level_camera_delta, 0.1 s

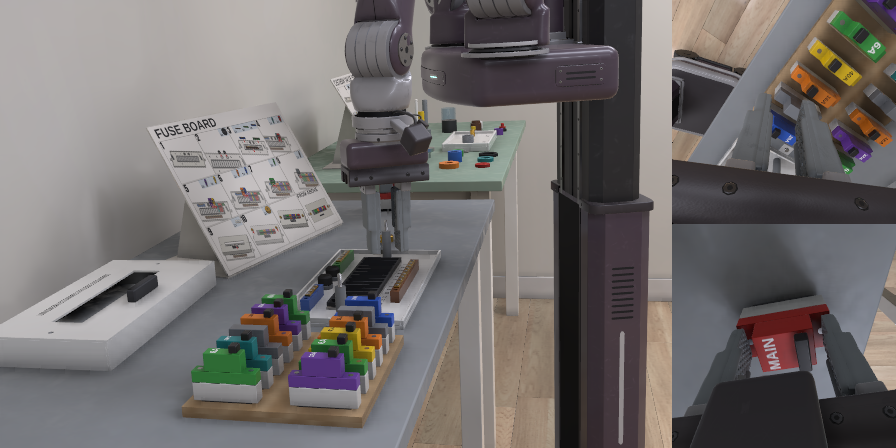R 93 369 1975, 0 100 0, 6 0 100, 62. L 46 258 1012, 0 100 0, -98 0 -19, 23. Base. Camera 427, -1 22 97, 100 6 0

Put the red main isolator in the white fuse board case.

R501500500500501500460 L500500500 B500500500
